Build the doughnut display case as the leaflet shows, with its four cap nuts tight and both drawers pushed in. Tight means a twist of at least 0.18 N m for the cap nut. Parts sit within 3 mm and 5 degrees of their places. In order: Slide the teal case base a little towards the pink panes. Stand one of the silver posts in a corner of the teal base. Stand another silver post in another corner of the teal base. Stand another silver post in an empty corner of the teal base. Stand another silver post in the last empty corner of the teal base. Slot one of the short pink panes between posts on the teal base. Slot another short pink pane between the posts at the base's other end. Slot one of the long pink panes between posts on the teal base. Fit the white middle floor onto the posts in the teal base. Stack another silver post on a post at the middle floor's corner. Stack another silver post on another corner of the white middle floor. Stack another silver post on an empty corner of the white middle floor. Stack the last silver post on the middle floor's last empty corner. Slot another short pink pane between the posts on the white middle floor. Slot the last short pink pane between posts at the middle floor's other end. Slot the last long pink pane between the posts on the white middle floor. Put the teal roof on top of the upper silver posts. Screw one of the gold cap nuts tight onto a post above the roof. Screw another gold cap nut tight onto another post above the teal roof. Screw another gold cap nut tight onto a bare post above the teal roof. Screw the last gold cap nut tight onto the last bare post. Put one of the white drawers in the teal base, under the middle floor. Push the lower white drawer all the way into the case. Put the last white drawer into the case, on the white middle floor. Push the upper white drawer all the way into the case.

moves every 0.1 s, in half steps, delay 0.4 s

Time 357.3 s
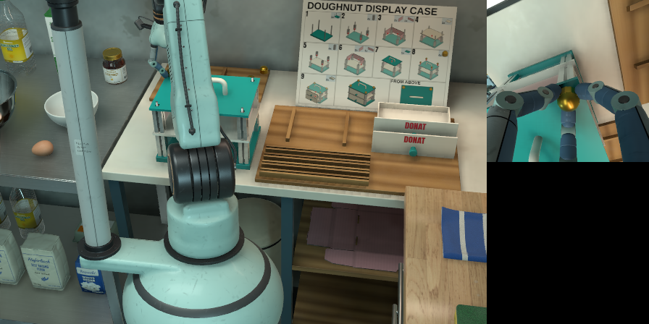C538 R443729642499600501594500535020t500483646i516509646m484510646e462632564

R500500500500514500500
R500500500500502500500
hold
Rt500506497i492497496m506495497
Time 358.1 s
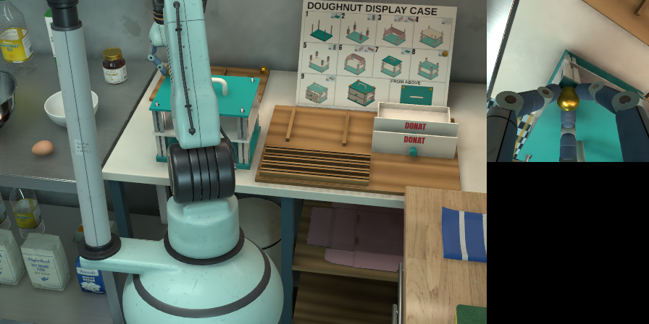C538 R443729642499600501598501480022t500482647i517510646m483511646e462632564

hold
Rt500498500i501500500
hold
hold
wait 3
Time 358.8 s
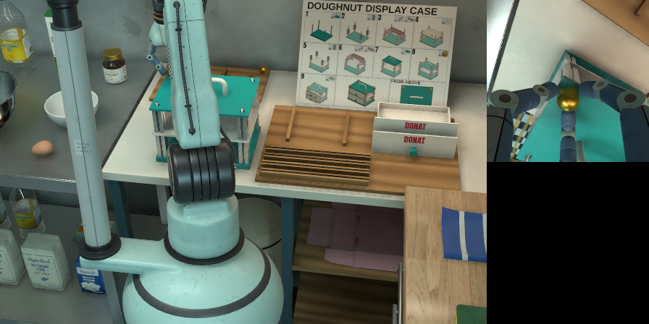C538 R443729642499600501598501480030t500478647i520511646m480512646e462632564

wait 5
Rt500505500i497499501m503498501
hold
Rt500505500i496498500
Rt500501500i495497500m504497500
Ri498499500m504497500
Ri500500499m505497500
R500500500t500503499i496498499m503498499
Rt500507497i492495496m506496496
Rt500509496i488493494m510494494
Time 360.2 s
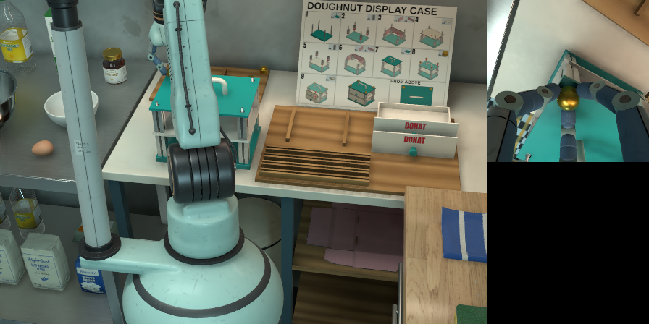C538 R443729642499600501598501480022t500481647i517510647m484510647e462632564

Rt500507497i491495496m508495496
Ri491495496
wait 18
R500500500500504500500
R500500500500514500500
R500500500500524500500
R500500500500530500500
R500500500500532500500
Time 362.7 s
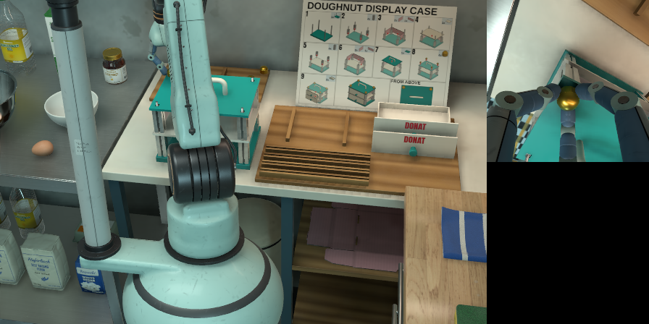C538 R443729642499600501598501479020t500482647i516509647m484510647e462632564

R500500500500532500500
R500500500500530500500
R500500500500530500500
R500500500500532502500
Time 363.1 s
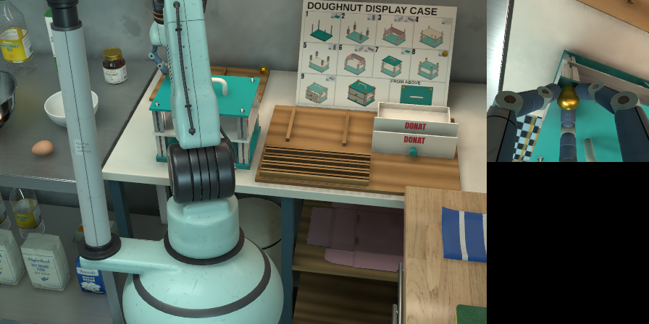C538 R443729642499600501591501459020t500482647i516509647m484510647e462632564

R500500500500528502500
R500500500500516500500
hold
hold
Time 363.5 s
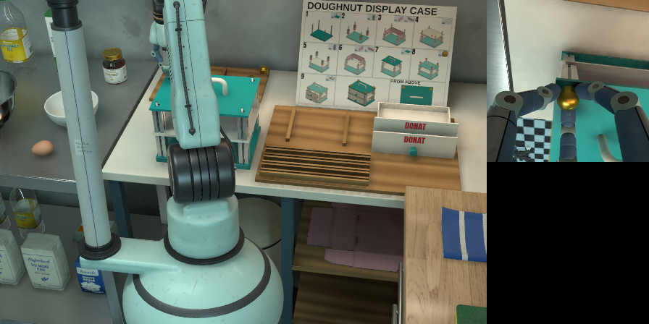C538 R443729642499600501579501439020t500482647i516509647m484510647e462632564

Rt500505498i493497497m505496497
Rt500501499i498499499m502499499
Rt500499500i501501500m499501500
Rt500497500i503502500m497502500
Rt500496500i503502500m497502500
Rt500497500
Rm499500500
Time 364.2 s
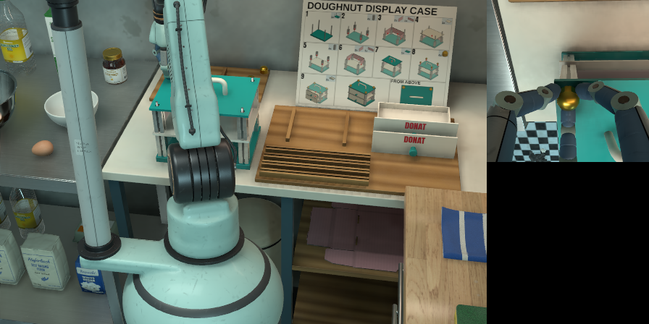C538 R443729642499600501575501434022t500481647i517510647m483510647e462632563

hold
hold
hold
hold
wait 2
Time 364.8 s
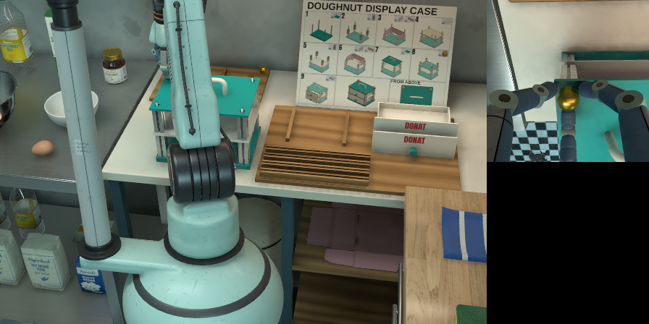C538 R443729642499600501575501434029t500478647i520511647m481512647e462632563

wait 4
R500500500500494500500
R500500500500472500500
R500500500500450500500
R500500500500440500500
R500500500500438500500
R500500500502438500500
R500500500502438500500
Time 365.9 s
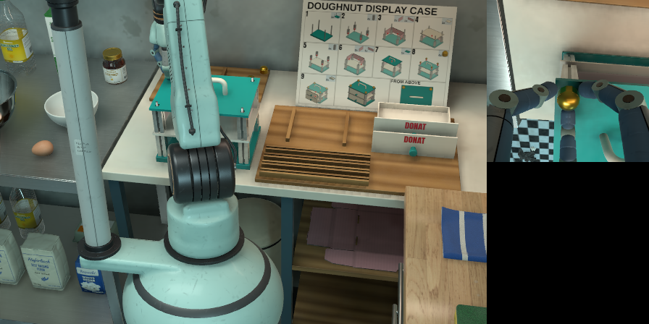C538 R443729642499600501586501450029t500478647i520511647m481512647e462632564

R502500500500440498500
R502500500500438498500
R500500502500438500500
R500500500500438500500
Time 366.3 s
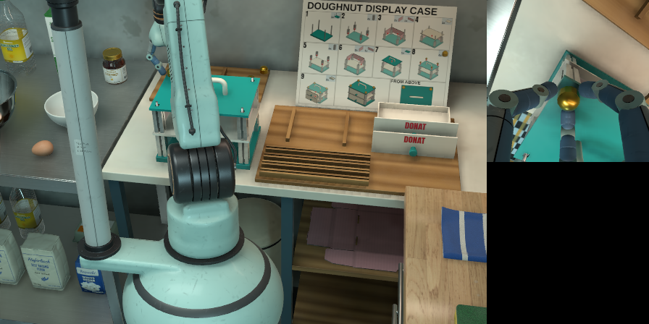C538 R443729642499600502600501494029t500478647i520511647m481511647e462632563

R500500500500438500500
R498500500500438500500
R500500500500438500500
R500500500502438500500
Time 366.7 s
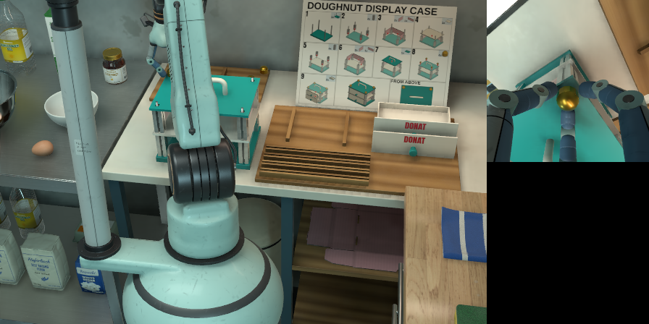C538 R443729642499600501592501539029t500478647i520511647m481511647e462632564

R500500500502438500500
R500500500500438498500
R500500500500438498500
R500500502500438500500
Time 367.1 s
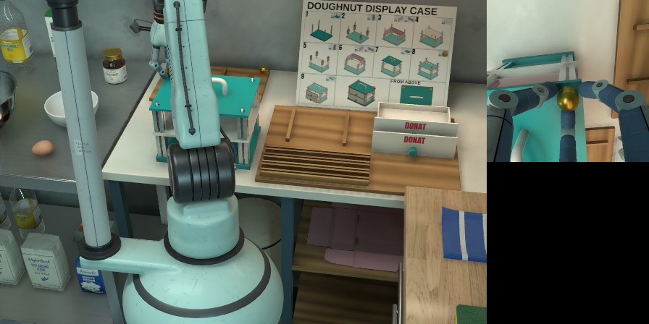C538 R443729642499600501564500577029t500478647i520511647m481511647e463632564

R500500502500438500500
R500500500500440500500
R500500500500440500500
R500500500500438500500
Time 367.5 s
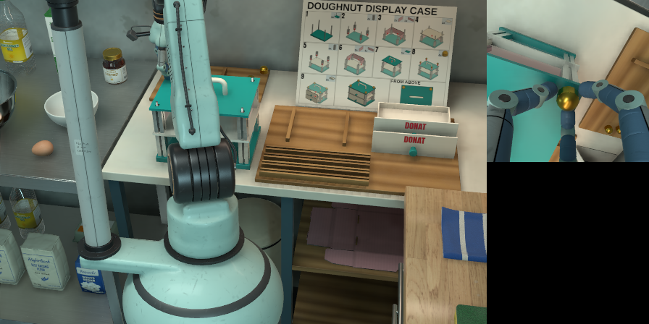C538 R443729642499600501522499597029t500478647i520511647m481511647e462632564

R500500500502438498500
R500500500502438498500
R500500500500438500500
R500500500500438500500
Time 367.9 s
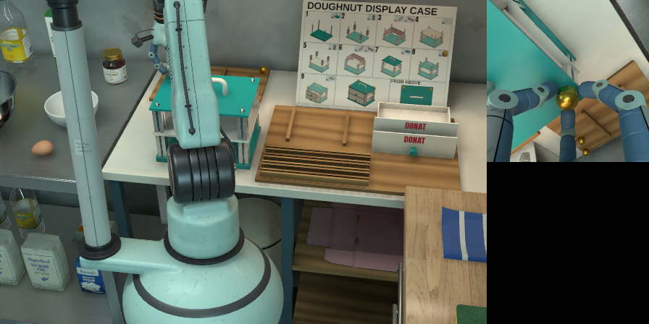C538 R443729642499600500477499597029t500478647i520511647m481511647e462632564

R500500500500444500500
R500500500500466500500
hold
hold
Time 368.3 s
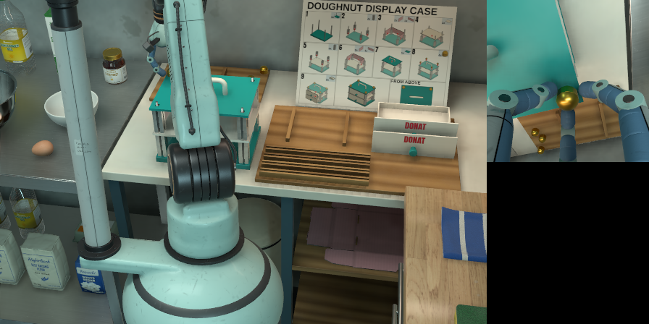C538 R443729642499600501436499577029t500478647i520511647m481511647e462632564

hold
R500500498
hold
hold
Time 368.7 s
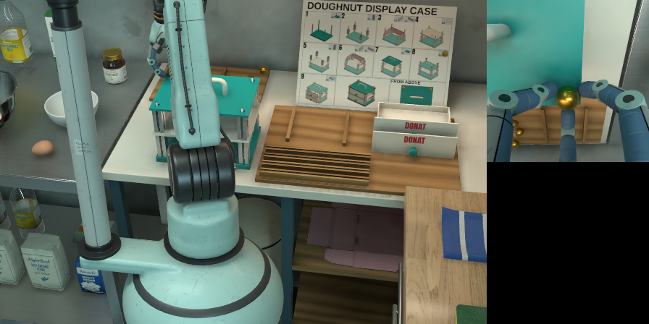C538 R443729642499600501425499566029t500478647i520511647m481511647e462632564

Rt500501500i499499500m501499500
Rt500505500i495497500m504497500
Rt500505500
Rt500505500i495497500m505497500
Rt500501499i499499499m501499499
Rt500504498i495497497m506497497
Rt500507497i491494495m510495495
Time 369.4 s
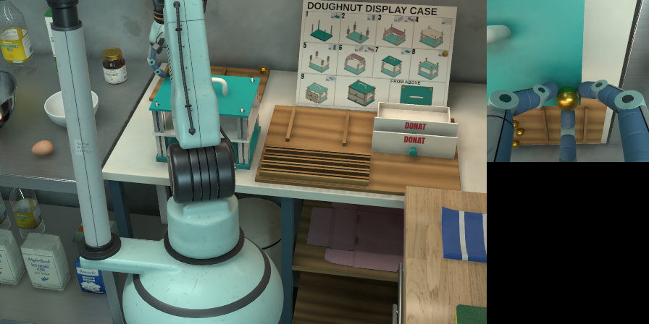C538 R443729642499600501425499566024t500480647i517510647m482510647e462632564

Rt500510496i488493494m512493494
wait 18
R500500500500508500500
R500500500500536500500
R500500500500564500500
R500500500500578500500t500506497i492496496m508495496
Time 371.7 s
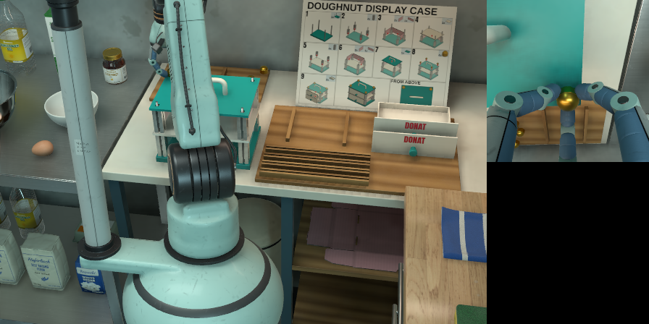C538 R443729642499600500425499566020t500482646i515509646m484509647e462632564

R500500500500580502500i491496496
R500500500500580502500t500507497i490495495m509494495
R500500500498580500500t500508497i489494495m510493495
R500500500498580500500t500509496i488494494
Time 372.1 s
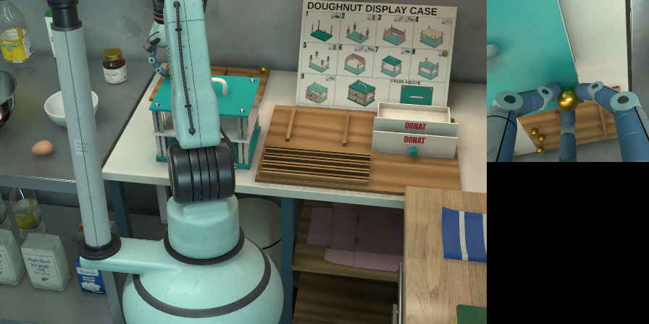C538 R443729642499600501457499590020t500482646i516509647m484510646e462632564

R500500500500580502500
R500500498500580502500
R500500500500578500500
R500500500500580500500
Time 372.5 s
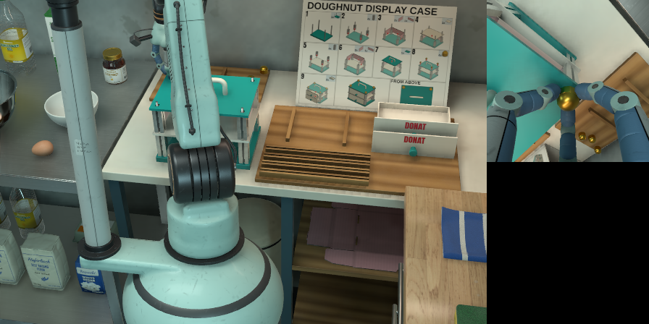C538 R443729642499600500516500599020t500482646i516509646m484509646e462632564

R500500500500580502500t500507497i490495495m508494496
R500500500500580502500i491496496
R500500500498580500500t500506498m507495497
R500500500498580500500
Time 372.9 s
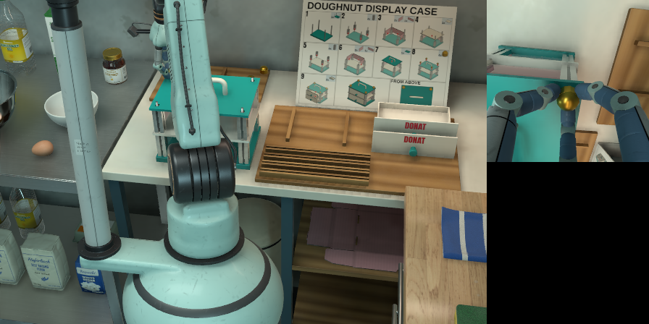C538 R443729642499600501569500573020t500482646i516509646m484509646e462632564

R500500500500578502500t500507497
R500500498500578502500
R500500498500580500500
R500500500500580500500
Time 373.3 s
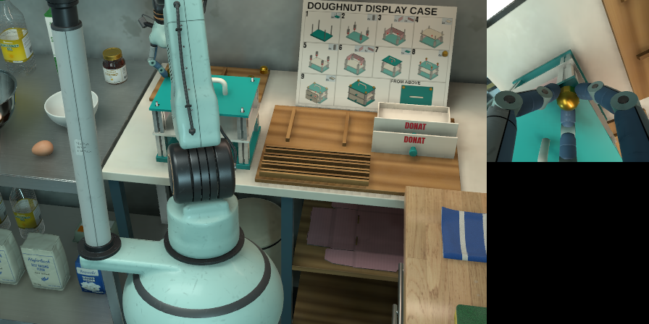C538 R443729642499600501598501521020t500482647i516509647m484510646e462632564

R500500500500580500500i490497496m506494497
R500500500500574502500t500506497
R500500500500544502500
hold
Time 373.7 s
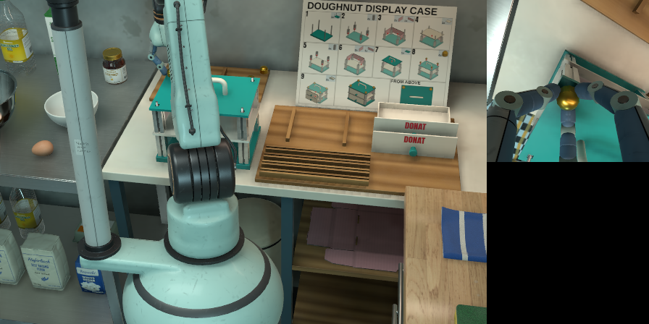C538 R443729642499600501593501464020t500482647i516508647m484510646e462632563

R500500500500502500500
hold
Rt500505498i493497497m505496498
Rt500502499i498499499m502499499
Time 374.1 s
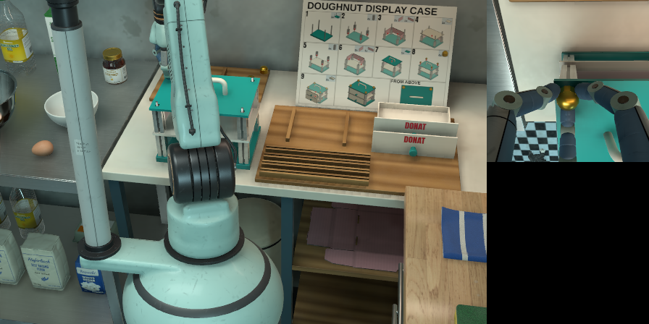C538 R443729642499600502575502434020t500482647i516509647m484509646e462632563

Rt500499500i501501500m499501500
Rt500496500i503502500m497502500
hold
Rm498501500
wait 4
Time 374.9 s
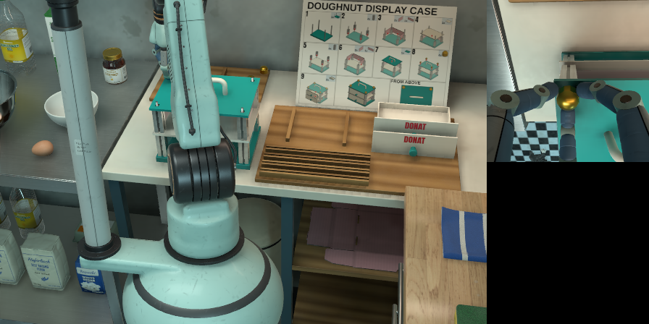C538 R443729642499600502575502434027t500477647i518510647m481511646e462632563

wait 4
R500500500500494500500
R500500500500472500500
R500500500500450500500
R500500500500438500500i501501500
R500500500500438500500
R500500500502438500500
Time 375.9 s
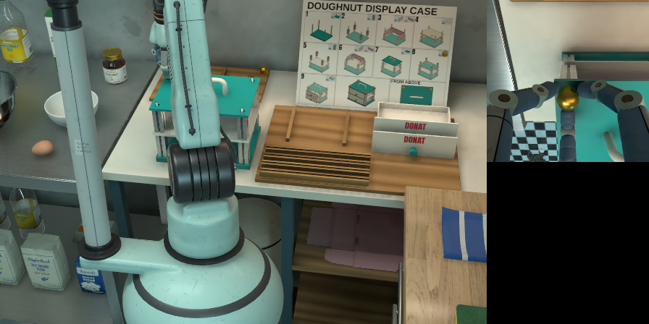C538 R443729642499600502580502441028t500477647i519510647m481511646e463632563

R500500500502438500500
R500500500500438498500
R500500500500438498500
R500500502500438500500
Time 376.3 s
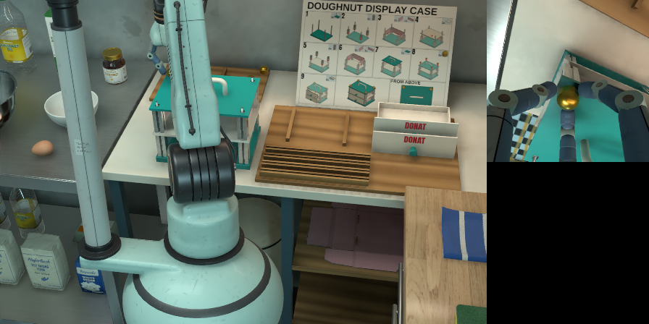C538 R443729642498600501598502483029t500477647i519511647m481511646e463632563

R500500502500440500500
R500502500500440500500
R500500500500438500500
R500500500502438500500
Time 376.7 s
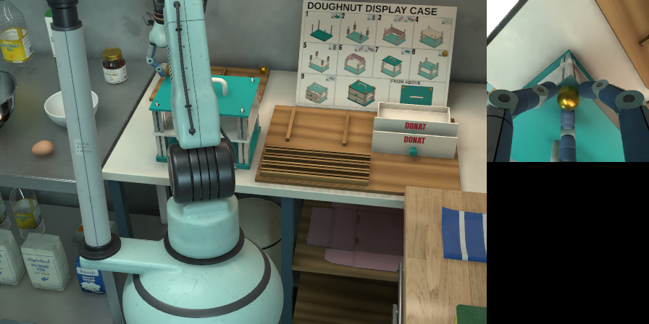C538 R443729642499600501596501529029t500477647i520511647m481511646e463632564

R500500502502438500500
R500500500500438500500
R502500500500438498500
R500500500500438498500
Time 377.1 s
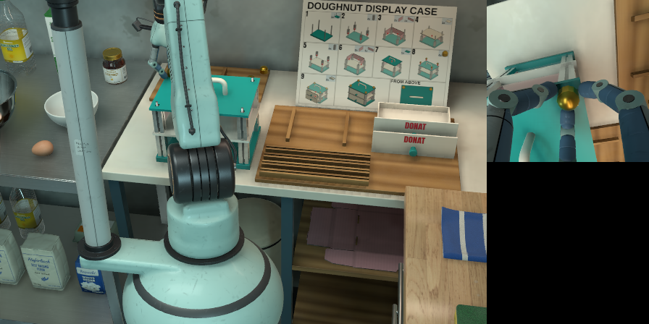C538 R443729642498600501573501569029t500477647i520511647m481511646e463632564

R500500500500438500500
R500500500500440500500
R500500500500438500500
R500500500500438500500
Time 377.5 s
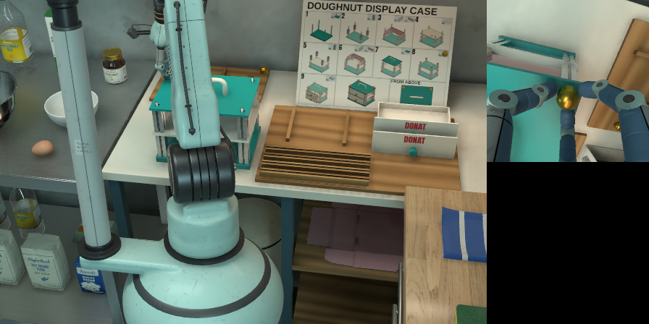C538 R443729642499600500534500594029t500477647i520511647m481511646e462632564

R500500500502438500500
R500500500502438500500
R500500500500438498500
R500500500500438498500
